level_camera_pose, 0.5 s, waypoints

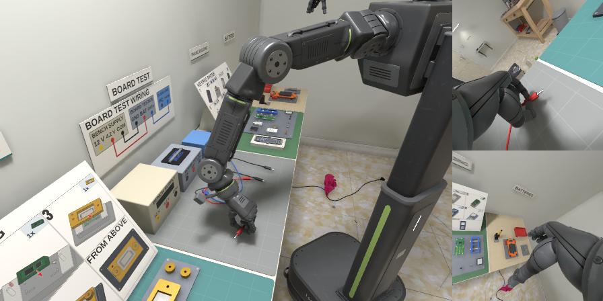R 407 77 1333, 0 100 0, -46 0 89, 81, tips 13 -10 103, 18 89 104, 3 89 105, -11 90 102, -24 88 86. L 41 566 501, 1 100 0, -87 0 49, 1, tips 14 -29 90, 16 -46 92, 5 -38 53, -9 -36 47, -18 -35 43. Base. Camera 596, 0 52 85, 100 1 0
R602519583500600500454500589081t500500500i500500500m500500500r500500500l500500500 L510642375501600500413500549001t500500500i500500500m500500500r500500500l500500500 B500500500

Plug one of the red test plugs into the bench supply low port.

L508641372501600500421501561000t501491496i502510494l501501500
